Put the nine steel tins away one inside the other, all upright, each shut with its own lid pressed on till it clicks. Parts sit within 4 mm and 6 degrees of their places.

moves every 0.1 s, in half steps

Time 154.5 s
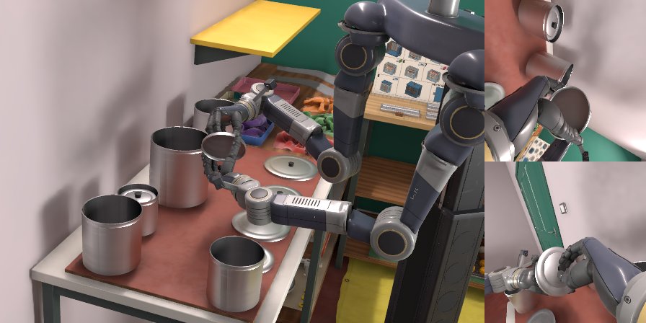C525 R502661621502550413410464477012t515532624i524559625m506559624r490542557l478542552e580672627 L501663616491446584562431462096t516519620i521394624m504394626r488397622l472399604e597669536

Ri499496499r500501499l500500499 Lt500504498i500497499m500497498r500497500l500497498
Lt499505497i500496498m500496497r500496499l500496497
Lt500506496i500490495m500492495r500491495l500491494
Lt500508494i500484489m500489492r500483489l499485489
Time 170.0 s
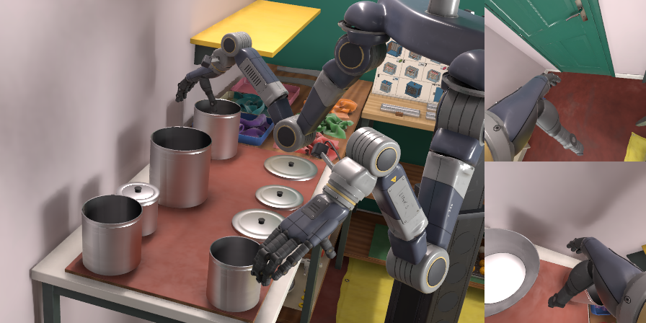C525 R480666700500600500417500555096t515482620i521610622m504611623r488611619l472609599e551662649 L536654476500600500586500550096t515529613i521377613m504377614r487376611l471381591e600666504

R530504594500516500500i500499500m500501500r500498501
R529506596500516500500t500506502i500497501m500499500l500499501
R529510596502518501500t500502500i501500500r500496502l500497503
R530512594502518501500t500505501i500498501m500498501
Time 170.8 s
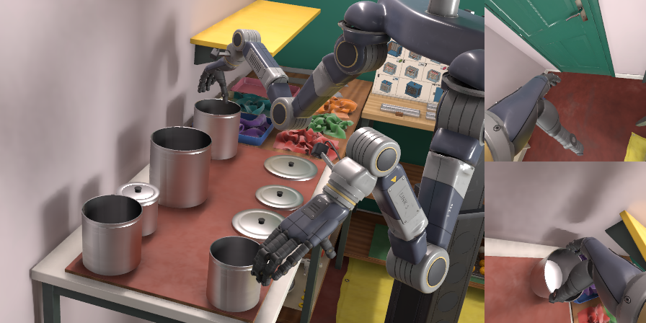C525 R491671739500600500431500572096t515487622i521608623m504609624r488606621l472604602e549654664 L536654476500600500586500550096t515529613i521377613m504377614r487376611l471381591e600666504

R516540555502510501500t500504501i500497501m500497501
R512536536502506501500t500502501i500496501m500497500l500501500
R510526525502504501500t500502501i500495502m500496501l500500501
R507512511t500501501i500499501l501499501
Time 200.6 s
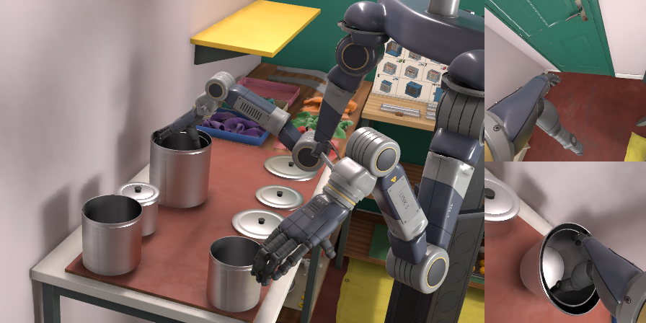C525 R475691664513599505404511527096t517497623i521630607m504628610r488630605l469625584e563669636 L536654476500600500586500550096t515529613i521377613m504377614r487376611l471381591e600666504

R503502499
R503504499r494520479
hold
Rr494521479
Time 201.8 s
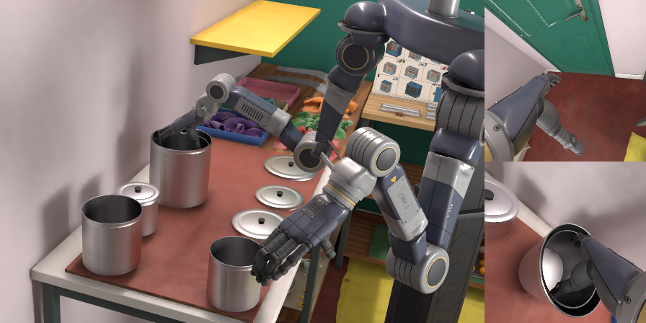C525 R475691664510599507404508528096t515493623i521627609m504622612r488627608l470622587e564670636 L536654476500600500586500550096t515529613i521377613m504377614r487376611l471381591e600666504

R496500501502498507500t500504501i499489505m500499500
R495500502502500507500t501508502i499490505m500500501r500497502l501497503
R494498500502500507500t501509502i500492504m500499501r500497502
R494496500502500507500t500508501i500494503m500497502r500497503l501497503
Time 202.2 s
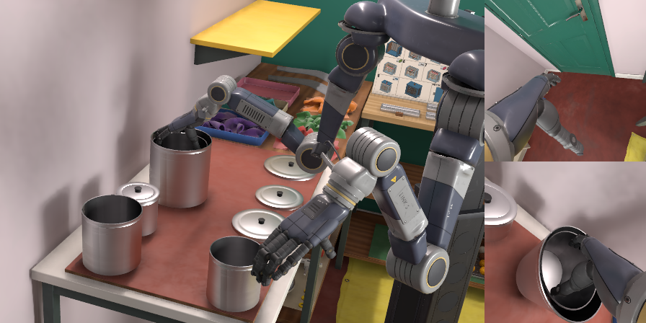C525 R473691664506600507404504527096t516497624i520616615m504620614r488623611l471618591e565670635 L536654476500600500586500550096t515529613i521377613m504377614r487376611l471381591e600666504

R496496501504498508500t500507500i500494503m500497502r500496503l500497503
Rt500506500i500495503m500497502r500496503l500497503
R503500499499500502500t500504500i500496502m500498502r500496502l500497503
Rt500504500i500496502m500497502r500497502l500497502
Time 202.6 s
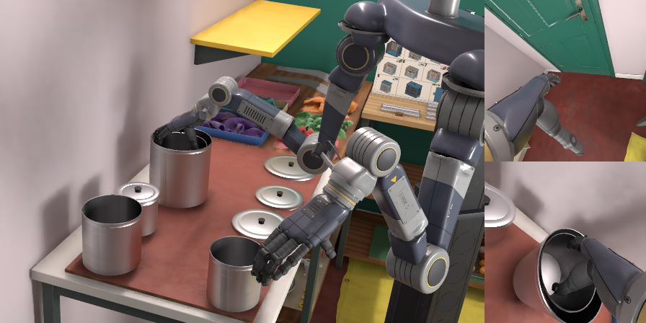C525 R472691664502600509403499526090t516506625i521608619m504615617r488618615l472615595e566670635 L536654476500600500586500550096t515529613i521377613m504377614r487376611l471381591e600666504

Rt500497500i500499502m500498503r500496503l500497503
R503500499t499476496i501511498m500504501r500498502l500497502
Rt499478497i501503502m500496506r500495503l500495504
Rt500491499i500504499m500501500r500498501l500498501
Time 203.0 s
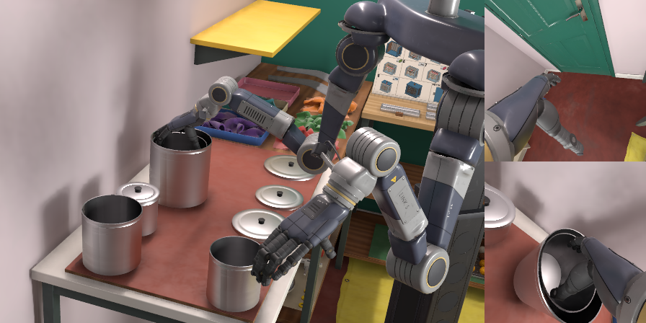C525 R472691664502600508404500526096t515490623i521614619m504616620r488614618l472610598e566670635 L536654476500600500586500550096t515529613i521377613m504377614r487376611l471381591e600666504

Rt500516503i500492502m500495501r500497502l500498502
Rt500498499i500497501m500498501r500497502l500498501
Rt500503500i500495502m500496502
Rt500509501i500492503m500495502
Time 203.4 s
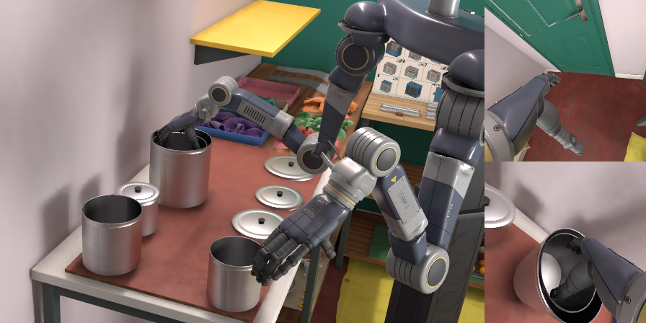C525 R472691664502600508404500526096t515492623i521608622m504611622r488610620l472607600e566670635 L536654476500600500586500550096t515529613i521377613m504377614r487376611l471381591e600666504

Rt501521502i500489503m500494501
Rt500516502i500492502
Rt500483497i500506499m500504499
Rt500479498i500505500m500501502r499498501l500499501
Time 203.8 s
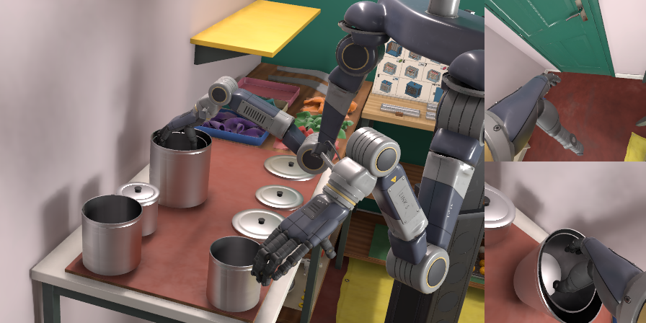C525 R472691664502600508404500526076t515510626i521599624m504606623r488609620l472607600e566670635 L536654476500600500586500550096t515529613i521377613m504377614r487376611l471381591e600666504

Rt500478496i500508498m500502501r499500500l500500501
Rm500500501
Rt500501500i500499501m500496501r500496501l500496503
R503498499i500498501r500495501
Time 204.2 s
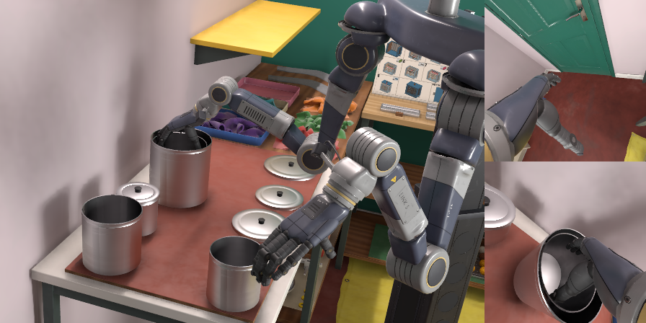C525 R472691664502600508404500526096t515487622i521608623m504608624r487608621l472605602e566670635 L536654476500600500586500550096t515529613i521377613m504377614r487376611l471381591e600666504

R502496501i500497502m500496501
R502492501i500497501
R504484499i500498501
R503472499m500499500
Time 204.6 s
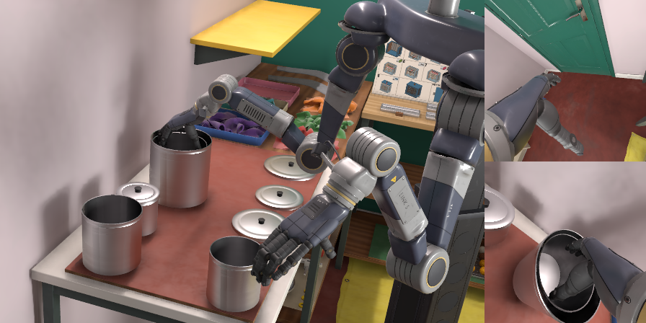C525 R472689665502600508404500526096t515490623i521604625m504604625r487604622l472603603e565670635 L536654476500600500586500550096t515529613i521377613m504377614r487376611l471381591e600666504

R503460499
R503452499
R503450499
R501452498
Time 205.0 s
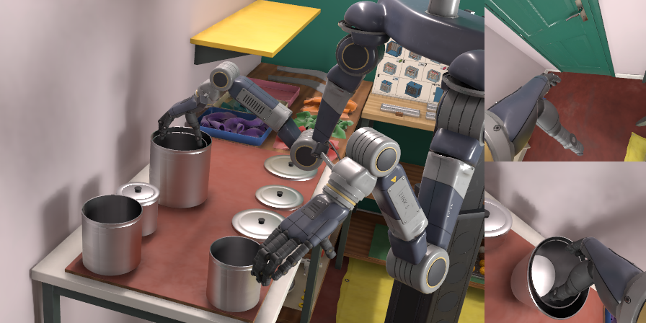C525 R472679665502600508404499526096t515491623i521603625m504603625r487604622l472603603e560668637 L536654476500600500586500550096t515529613i521377613m504377614r487376611l471381591e600666504

R503464497
hold
R503498499
hold
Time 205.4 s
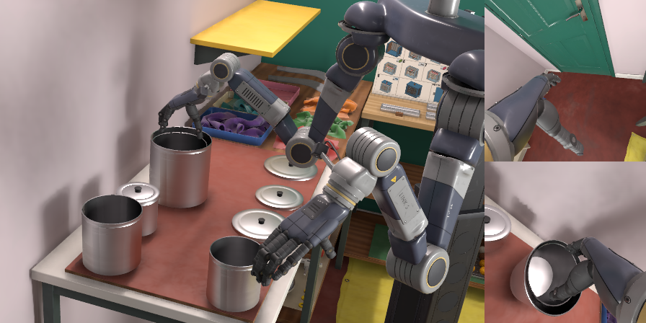C525 R472674664502600508404500526096t515491623i521603625m504603625r487604622l472603603e558667638 L536654476500600500586500550096t515529613i521377613m504377614r487376611l471381591e600666504

hold
R505506504497500501500
R506512508493500502500
R508522513490502503500
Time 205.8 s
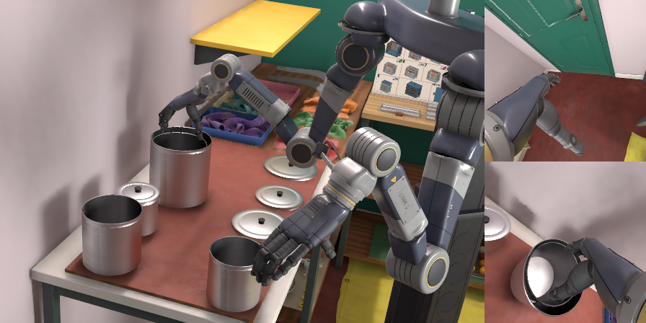C525 R472676666501600505404500527096t515491623i521603625m504603625r487604622l472603603e558668638 L536654476500600500586500550096t515529613i521377613m504377614r487376611l471381591e600666504

R507530515489502502500
R506536508493500502500
R504540501
R503540499499500502500
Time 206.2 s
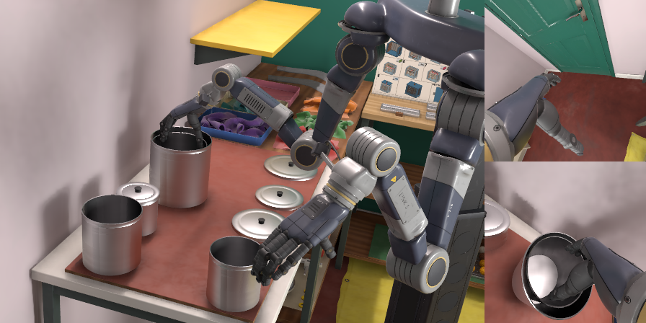C525 R472684667500600501404500527096t515491623i521603625m504603625r487604622l472603603e562669637 L536654476500600500586500550096t515529613i521377613m504377614r487376611l471381591e600666504

R503534499
R503528499
R503520499
R505510498
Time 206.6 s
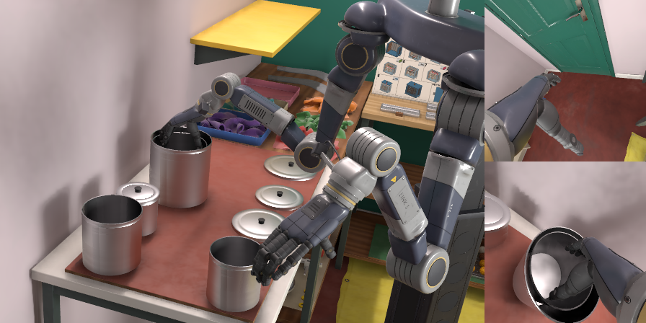C525 R472690667500600500404500527096t515491623i521603625m504603625r487604622l472603603e564670636 L536654476500600500586500550096t515529613i521377613m504377614r487376611l471381591e600666504

R507502498
R510500497
R510500497
R508500496
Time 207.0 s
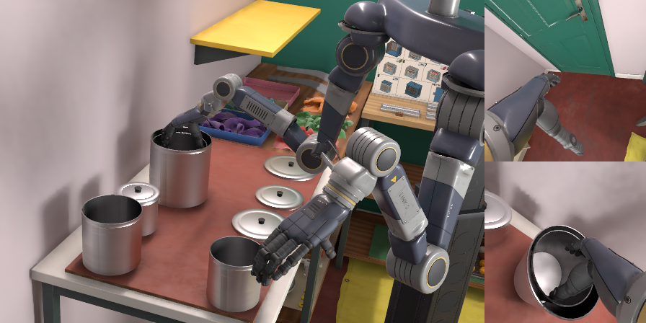C525 R473690667500600500404500527096t515491623i521603625m504603625r487604622l472603603e566670635 L536654476500600500586500550096t515529613i521377613m504377614r487376611l471381591e600666504

R507500498
R507500498
R507500498
R507500498
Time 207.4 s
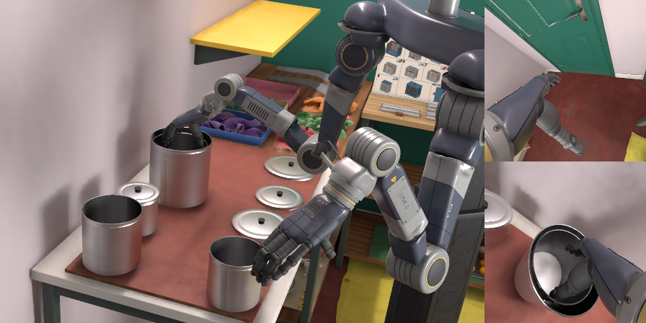C525 R474690667500600500404499527096t516492624i521603625m504603625r487604622l472603603e566670635 L536654476500600500586500550096t515529613i521377613m504377614r487376611l471381591e600666504

R507500498
R505500498t499498500
hold
Rt499498499
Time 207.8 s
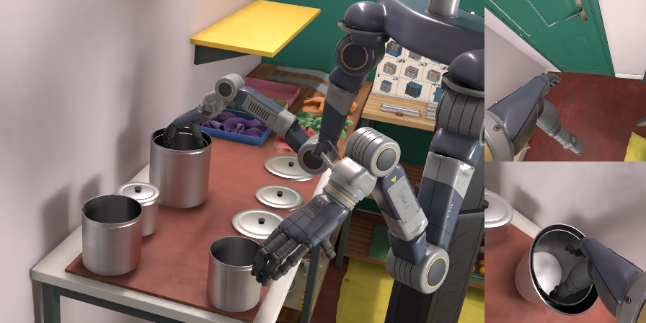C525 R475690667500600500404499527096t515491624i521603625m504603625r487604622l472603603e567670635 L536654476500600500586500550096t515529613i521377613m504377614r487376611l471381591e600666504

hold
hold
R504500499t500498499
Rt500500499
R506500500t501502500
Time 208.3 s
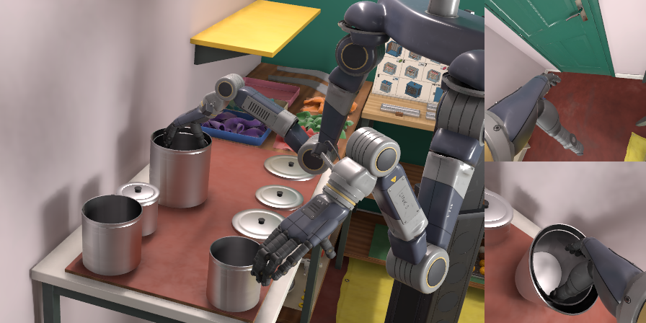C525 R475690667500600500404500527096t515491623i521603625m504603625r487604622l472603603e567670635 L536654476500600500586500550096t515529613i521377613m504377614r487376611l471381591e600666504

Rt501503501
hold
Rt500500501
Rt500497500
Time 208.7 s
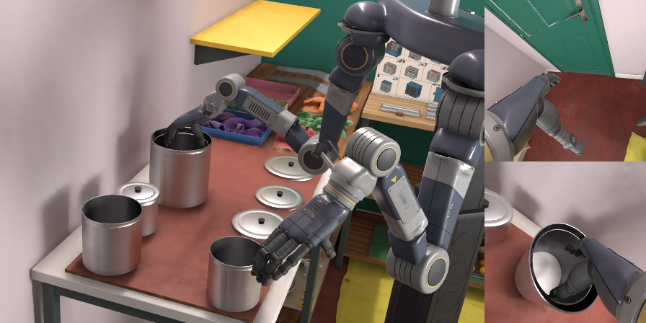C525 R475690667500600500404500527095t515493624i521603625m504603625r487604622l472603603e567670635 L536654476500600500586500550096t515529613i521377613m504377614r487376611l471381591e600666504

hold
R501500498
R498498499
R497498501
R500500500
